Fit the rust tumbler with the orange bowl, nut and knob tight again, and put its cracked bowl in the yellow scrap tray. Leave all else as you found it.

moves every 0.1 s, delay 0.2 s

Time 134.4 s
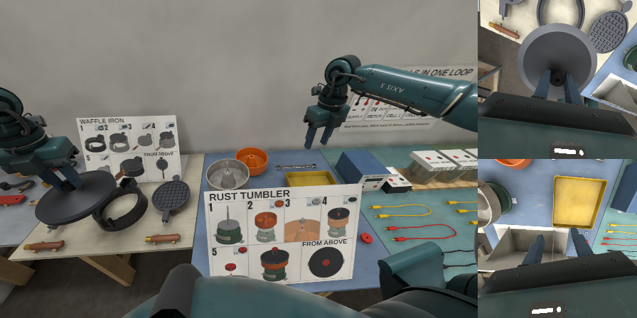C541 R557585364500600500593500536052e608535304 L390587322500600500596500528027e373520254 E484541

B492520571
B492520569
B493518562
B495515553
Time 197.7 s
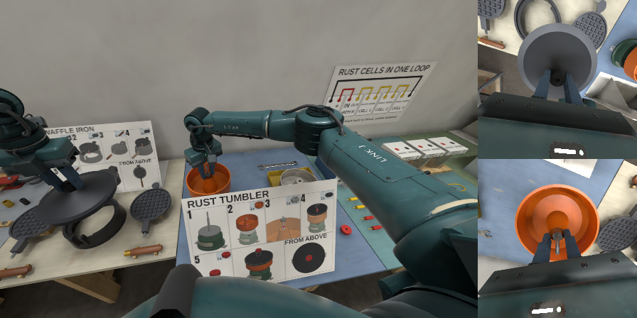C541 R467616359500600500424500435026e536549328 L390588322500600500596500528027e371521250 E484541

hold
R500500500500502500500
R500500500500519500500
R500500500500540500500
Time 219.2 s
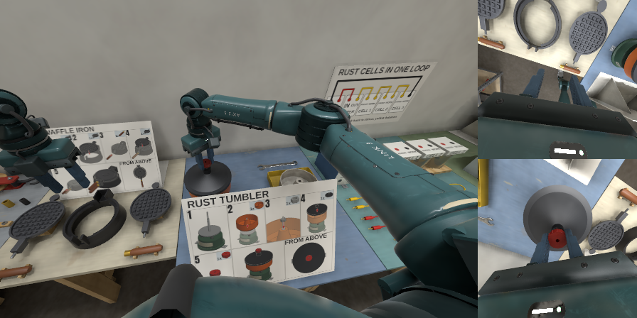C541 R468604358500600500433500426031e537547328 L390589323500600500596500528050e371522251 E484541

R500500500
hold
hold
hold
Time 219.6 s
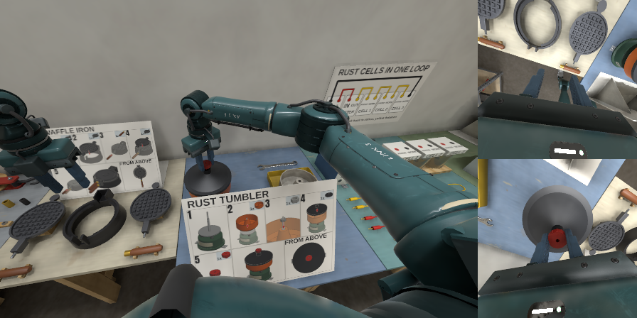C541 R468604358500600500433500426031e537547328 L390589323500600500596500528050e371522251 E484541

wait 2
R500500500501522500500
R500501500501544500500
R500501501501551500500
R500501501501551500500
R501501501501551500500
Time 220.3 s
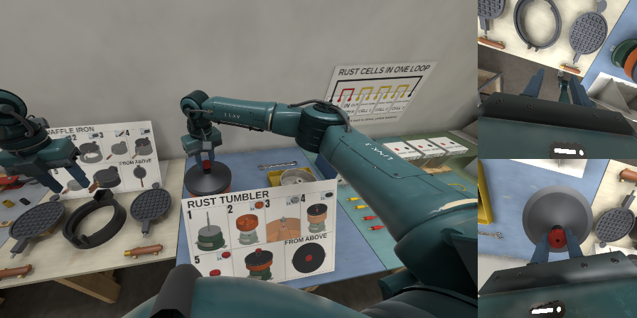C541 R468604358500600500408500460031e537548328 L390589323500600500596500528050e371522251 E484541

R501501501501552500500
R501501501501552500500
R501501501501552500500
R502501501501552500500
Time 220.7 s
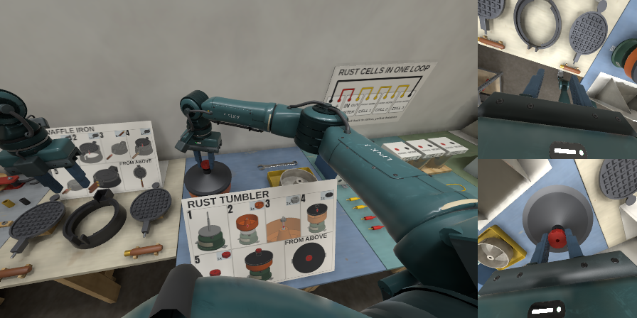C541 R467604358500600500407500536031e537548328 L390589323500600500596500528050e371522251 E484541

R502501501501552500500
R502501501501552500500
R502501501501552500500
R502501500501552500500
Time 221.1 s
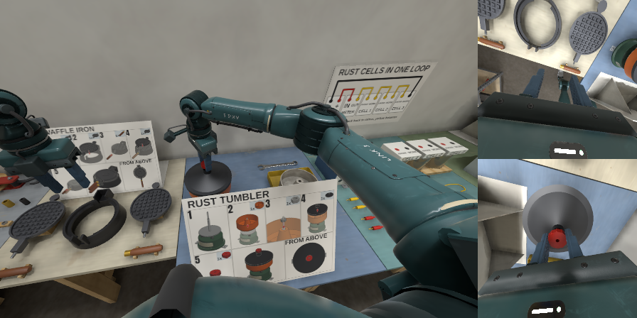C541 R467604358500600499460501592031e536549328 L390589323500600500596500528050e371522251 E484541

R502501500501551500500
R502501500501551500500
R502501500501552500500
R502501499501552500500
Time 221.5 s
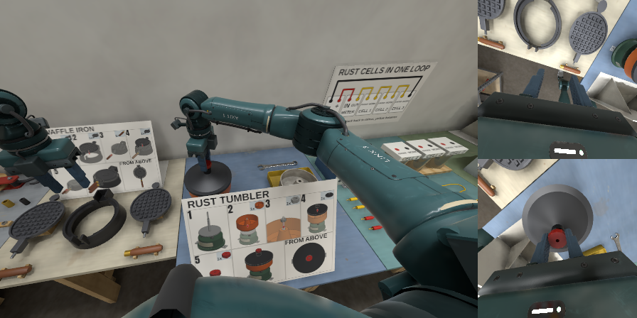C541 R467604358500600499536501593031e536550328 L390589322500600500596500528050e371522251 E484541

R502501499501552500500
R502501499501552500500
R501501499501551500500
R501501499501551500500
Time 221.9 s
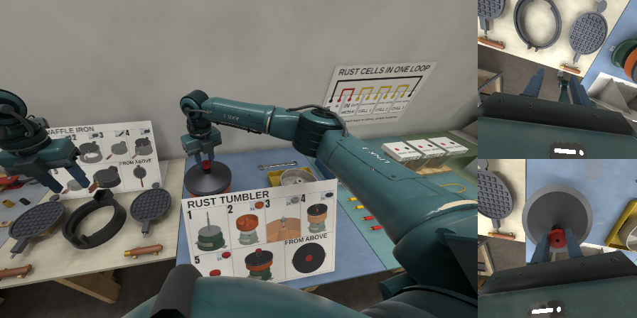C541 R467604359500600499595500531031e536551328 L390589322500600500596500528050e371522251 E484541

R501501499501552500500
R500501499501552500500
R500501499501552500500
R500501499500552500500
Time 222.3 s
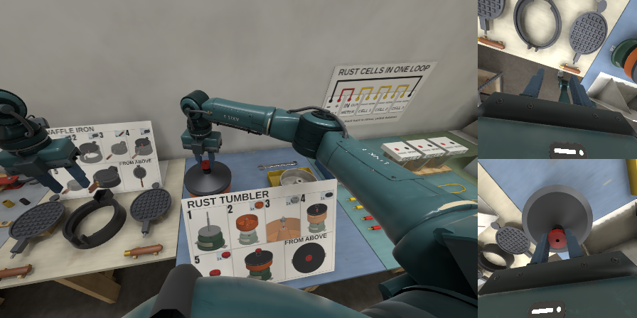C541 R468604359500600500589500454031e536552328 L390589323500600500596500528050e371522251 E484541

R499501499500552501500
R499501499501551501500e500508499
R499501500501548501500
R498501500501530501500
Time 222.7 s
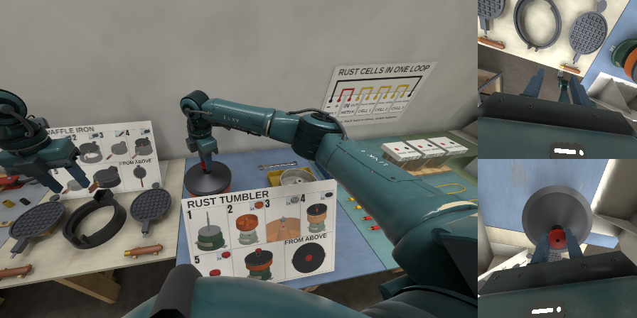C541 R468604359501600500531500405031e536553328 L390589323500600500596500528050e371522251 E484541

hold
R498501500501501501500
hold
R500500500500500500500
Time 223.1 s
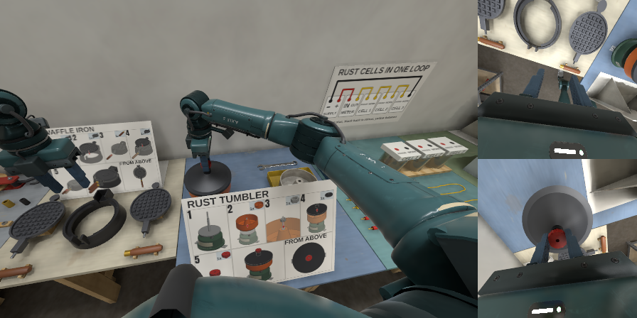C541 R468604358501600500504500400031e536554327 L390589323500600500596500528050e371522251 E484541

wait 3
R499500500500499500515
R499500500500500500512
R500500500500500500500
hold
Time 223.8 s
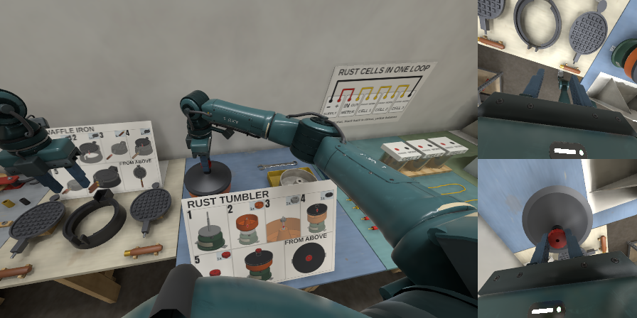C541 R468604358501600500505500400035e536554327 L390589323500600500596500528050e371522251 E484541

R500500500500498500500
R499500500500482501500
R498501501500462501500
R499501501500451500500
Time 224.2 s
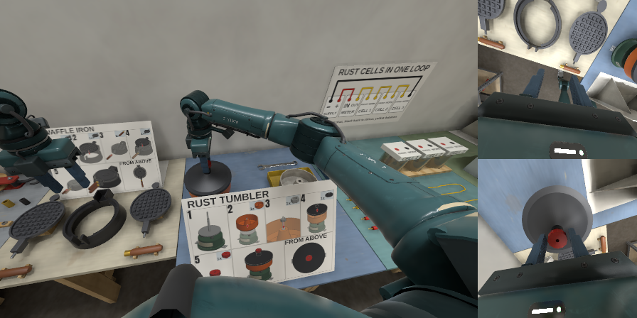C541 R468604358501600500509499400043e536554327 L390589323500600500596500528050e371522251 E484541

R500500500500449499500
R500499499500448500500
R500500500500448500500
R500500501500448500500
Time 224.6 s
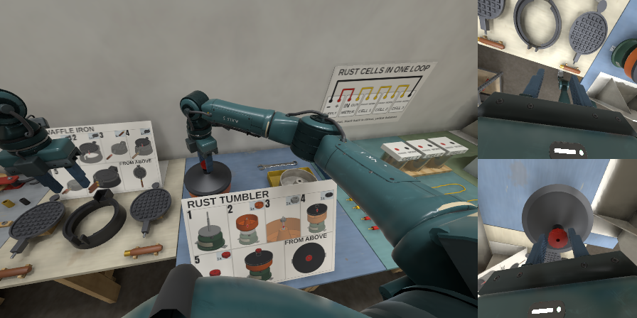C541 R467604358500600500573500432043e536553328 L390589323500600500596500528050e371522251 E484541

R500500500500448500500
R500500500500449499500
R500500500500449499500
R500500500500449500500
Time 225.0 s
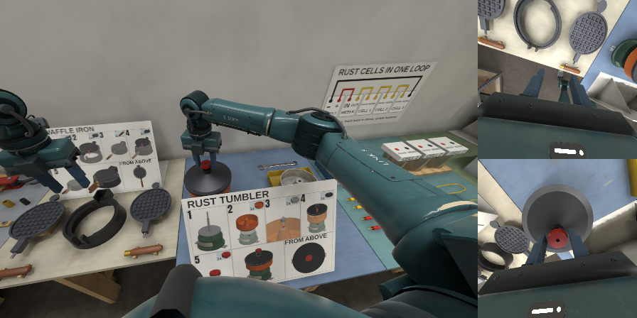C541 R467605358500600500600500504043e536551328 L390589323500600500596500528050e371522251 E484541

R500500500500448500500
R500500500500448500500
R500500500500448500500
R501499500500449499500
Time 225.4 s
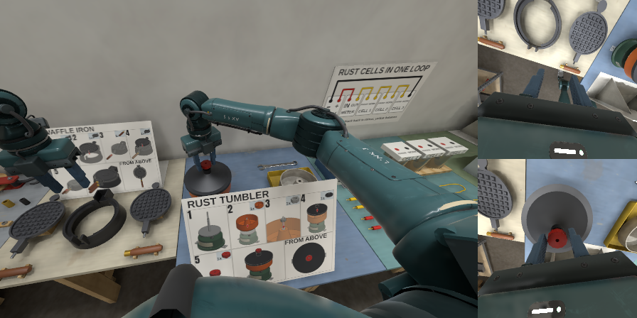C541 R467605359500600500568500573043e536550328 L390589323500600500596500528050e371522251 E484541

R500499500500449499500
R500500500500448500500
R500501500499448500500
R500500500499448499500
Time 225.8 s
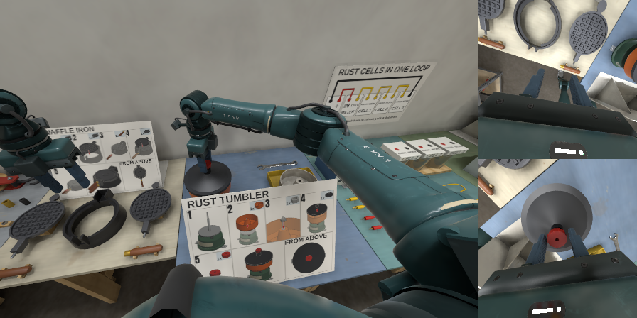C541 R467604358500600500497500600043e537549328 L390589323500600500596500528050e371522251 E484541

R500500500500448499500
R500500500500448500500
R500500500500449500500
R500500500500448500500
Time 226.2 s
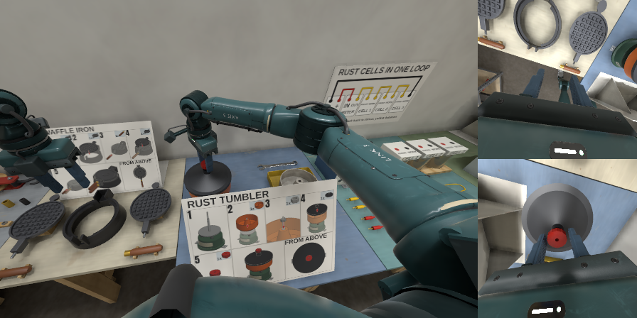C541 R467604358500600500421500561043e537548328 L390589323500600500596500528050e371522251 E484541

R500500500500448499500
R500499500500448499500
R500499500500449500500
R500500500500449500500
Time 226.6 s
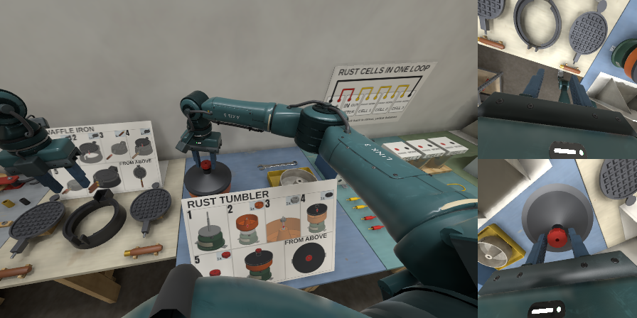C541 R467604358500600500400500496043e537547328 L390589323500600500596500528050e371522251 E484541

R500501500500450499500
R500500500500466499500
R500500500500486500500
hold
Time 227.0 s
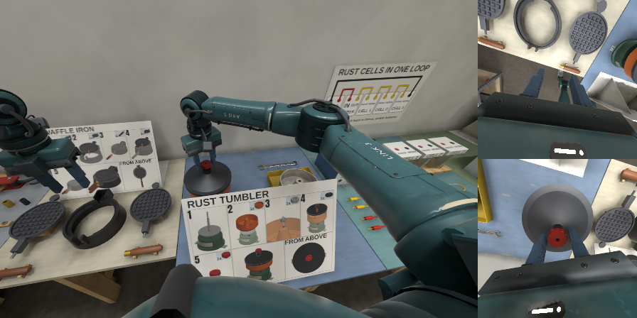C541 R467604358500600500431500428043e537547328 L390589323500600500596500528050e371522251 E484541

hold
R500500500500501500460
R500500500500501500460
R500500500500500500462
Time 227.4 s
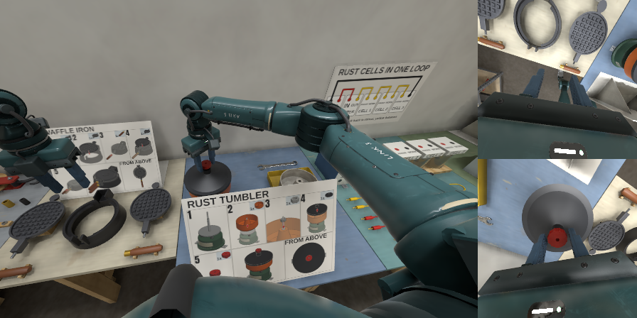C541 R467604358500600500433500426042e537547328 L390589323500600500596500528050e371522251 E484541

hold
R500500500500502500500
R500500500500518500500
R500500500500538500500
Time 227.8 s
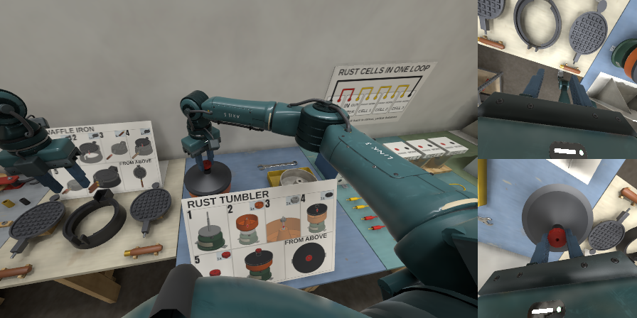C541 R467604358500600500432500427031e537547328 L390589323500600500596500528050e371522251 E484541

R500500500500549500500
R500500500500552501500
R500500500500551501500
R500500500500551501500
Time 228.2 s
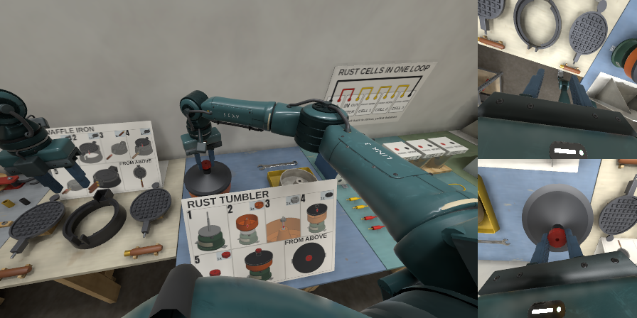C541 R467604358500600500403500475031e537547328 L390589323500600500596500528050e371522251 E484541

R500500500500551501500
R500500500500552501500
R500500500501552501500
R500500500501552501500
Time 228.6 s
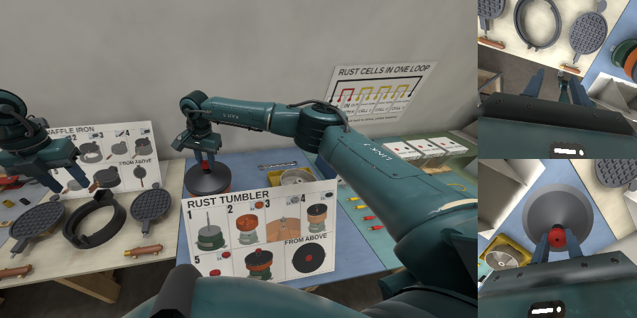C541 R468604358501600500419501559031e536548328 L390589323500600500596500528050e371522251 E484541

R500500501501552501500
R500500501501551501500
R500500501501551501500e501505500
R500500501501552501500
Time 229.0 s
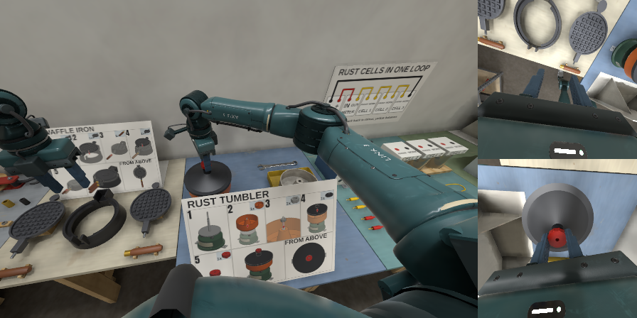C541 R468604358501600499475501597031e536548328 L390589323500600500596500528050e371522251 E484541

R500500501502552501500
R500500501502552501500
R500500501502552500500
R500500501501552500500
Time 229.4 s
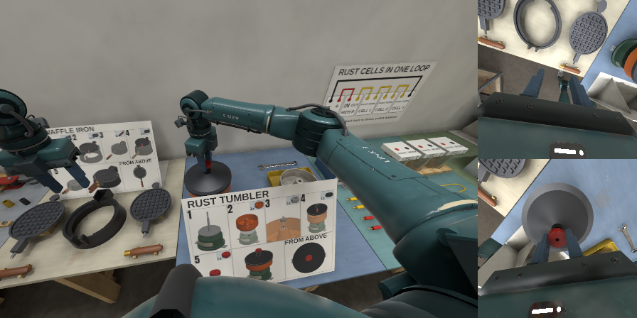C541 R468604358500600499550501586031e536550328 L390589323500600500596500528050e371521251 E484541

R500500501502551500500
R500500501502552500500
R500500501501552500500
R500500501501552500500
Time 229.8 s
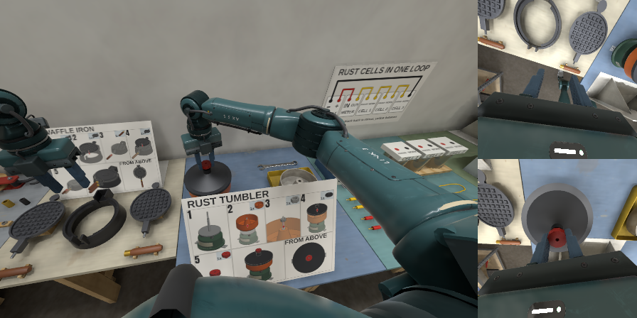C541 R467604358500600499597500526031e536551328 L390589323500600500596500528050e371521251 E484541

R500500501501552500500
R500500501501552500500
R500500501501552500500
R500500501501552500500
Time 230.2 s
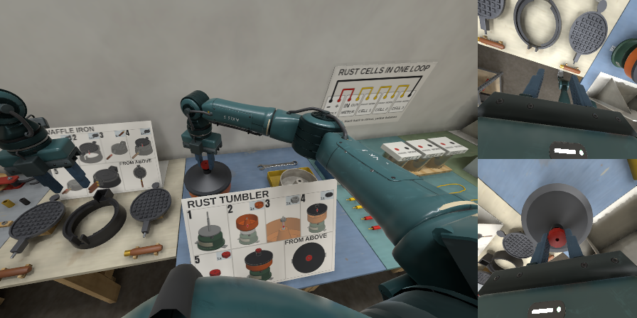C541 R467604358500600499586500449031e536552328 L390589323500600500596500528050e371521251 E484541

R500500501501551500500
R500500501501550500500
R500500501501534500500
R500500501501514500500
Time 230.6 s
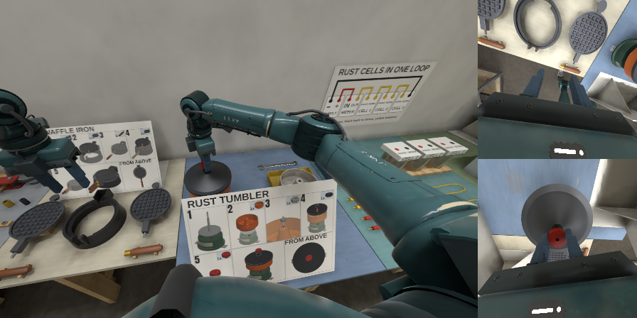C541 R467604358500600500526500403031e536553328 L390589323500600500596500528050e371521251 E484541

hold
hold
R500500501501499500515
R500500501501499500512
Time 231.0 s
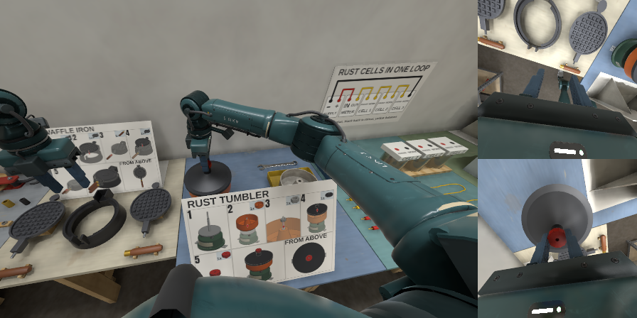C541 R467604358500600500504500400031e536554328 L390589323500600500596500528050e371521251 E484541

hold
R500500499500500500500
R500500499500499500500
R500500500500482500500
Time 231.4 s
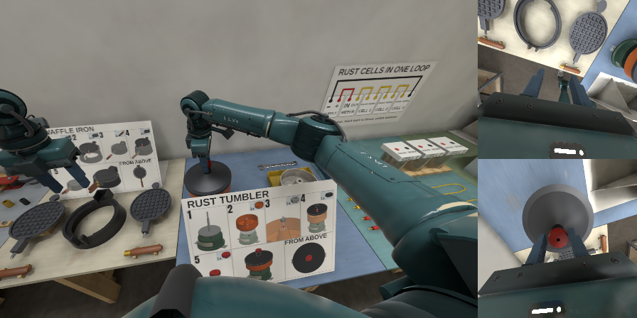C541 R467604359500600500505500400043e536554328 L390589323500600500596500528050e371521251 E484541

R500501500500461499500
R500500500500451499500
R499500500500449500500
R500500500500449500500
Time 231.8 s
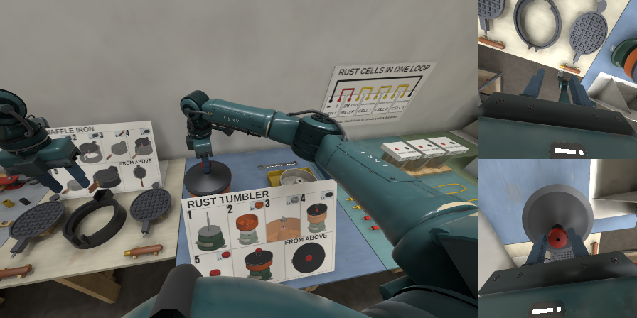C541 R467605359500600500542500409043e536553328 L390589323500600500596500528050e371521251 E484541

R500500500500448499500
R500500500500448499500
R500500500500449500500
R500500500500448500500
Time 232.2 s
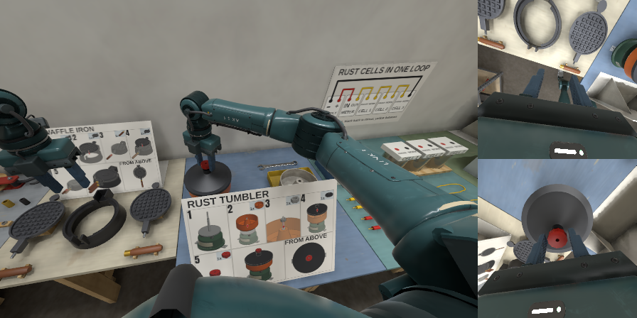C541 R467605359500600500597500474043e536551328 L390589323500600500596500528050e371521251 E484541

R500500500500448500500
R500500500500449499500
R500499500500448499500
R500499500500448500500
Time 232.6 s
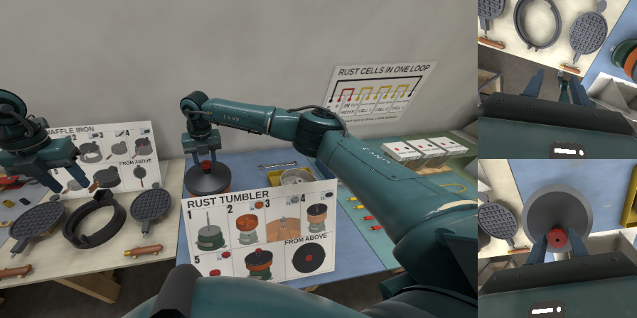C541 R467605358500600500591500541043e536550328 L390589323500600500596500528050e371521251 E484541

R500500500500448500500
R500501500500449499500
R500500500500448499500
R500500500499449500500
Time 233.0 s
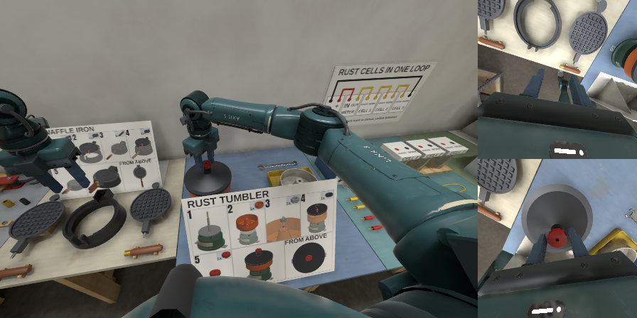C541 R467604358500600501535500594043e536549328 L390589323500600500596500528050e371521251 E484541

R500500500499449500500
R500500500500448499500
R500500500500448499500
R500500500500449500500
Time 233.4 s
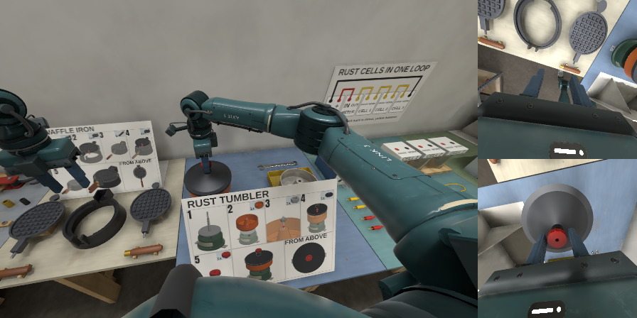C541 R467604358500600500459500591043e536548328 L390589323500600500596500528050e371521251 E484541

R500500500500448500500
R500500500500449499500
R500500500500449499500
R500500500500448500500
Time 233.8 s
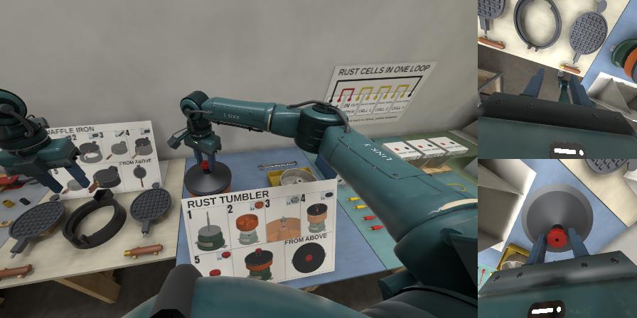C541 R467605358500600500406500535043e536548328 L390589323500600500596500528050e371521251 E484541

R500500500500448500500
R500500501500448499500
R500500500500450499500
R500500500500466500500
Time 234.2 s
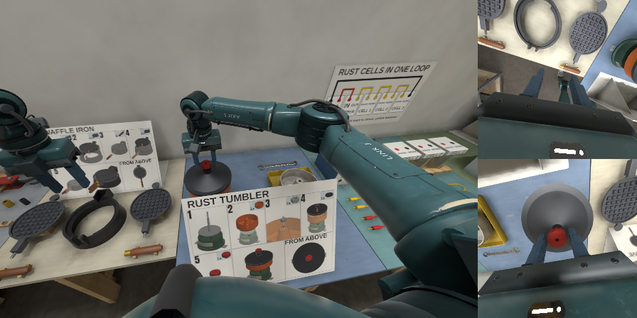C541 R467605358500600500409500459043e536547328 L390589323500600500596500528050e371521251 E484541

R500500500500487500500
hold
hold
R500500500500500500460
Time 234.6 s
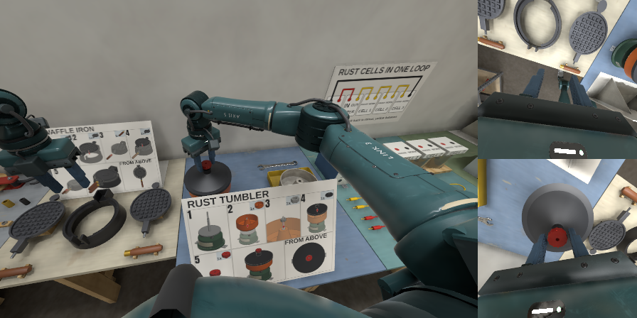C541 R467605359500600500433500426043e537547328 L390589323500600500596500528050e371521251 E484541

R500500500500500500460
R500500500500500500460
R500500500500500500467
hold
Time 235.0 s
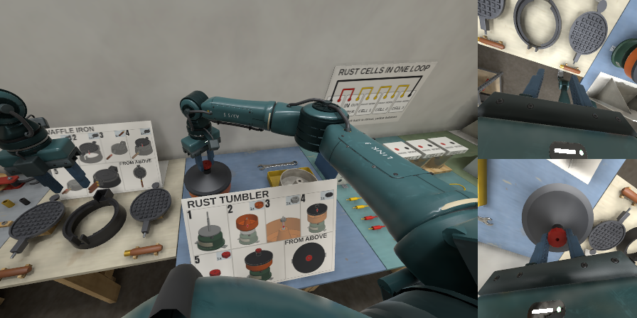C541 R467605359500600500433500426031e537547328 L390589323500600500596500528050e371521251 E484541

hold
R500500500500508500500
R500500500500528500500
R500500500500545500500
R500500500500551501500
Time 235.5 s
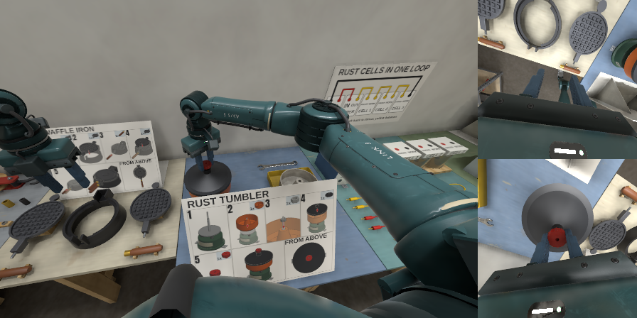C541 R467605359500600500425500433031e536547328 L390589323500600500596500528050e371521251 E484541

R500500500500552501500
R500500500500552501500
R500500500500551501500
R500500500501551501500
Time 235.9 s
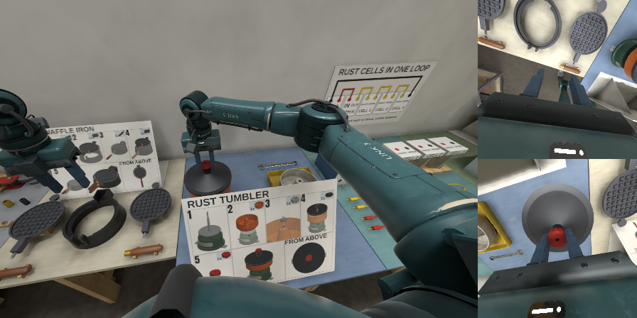C541 R467605359501600500400501504031e536547328 L390589323500600500596500528050e371521251 E484541

R500500500501552501500
R499500500501552501500e503506499
R499500500501552501500
R499500500501551501500
